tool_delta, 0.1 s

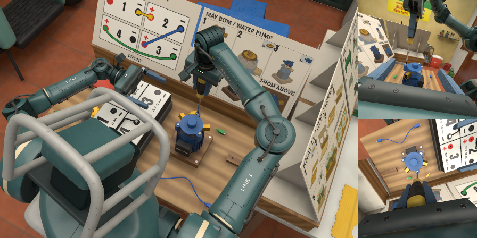R 98 847 634, -1 100 0, -84 0 55, 29. L -54 919 667, 88 0 -47, -47 0 -88, 110. Base. Camera 1163, 3 85 52, 100 -3 0

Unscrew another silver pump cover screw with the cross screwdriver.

R500500503500500500471 L500500500500500500500
